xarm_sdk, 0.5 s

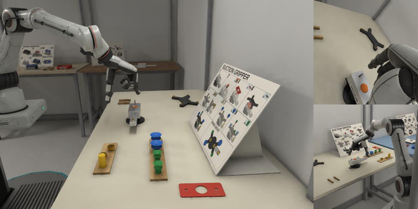R 681 -274 980, 2 1 -100, 83 56 3, 99, tips 22 -15 175, 22 148 176, 9 62 105, -14 57 94, -30 55 85. Base. Camera 694 -1256 1253, 13 94 -31, 99 -15 -2
arm.set_servo_cartesian([681.1, -273.6, 979.9, 178.4, 0.2, 123.7])
arm.set_gripper_position(619)
arm.move_thumb(21.7, -15.5, 175.3)
arm.move_index(21.6, 148.3, 176.2)
arm.move_middle(8.9, 61.8, 105.4)
arm.move_ring(-13.8, 56.8, 93.8)
arm.move_little(-30.1, 55.4, 84.6)
base.move(0.0, 0.0, 0.0)

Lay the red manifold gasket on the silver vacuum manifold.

arm.set_servo_cartesian([681.9, -274.2, 978.8, 178.5, 0.0, 123.8])
arm.set_gripper_position(621)
arm.move_thumb(21.6, -15.6, 175.6)
arm.move_index(21.5, 148.4, 176.1)
arm.move_middle(9.2, 62.3, 105.9)
arm.move_ring(-13.9, 57.2, 93.8)
arm.move_little(-29.8, 55.5, 84.1)
base.move(75.0, -62.8, -1.9)
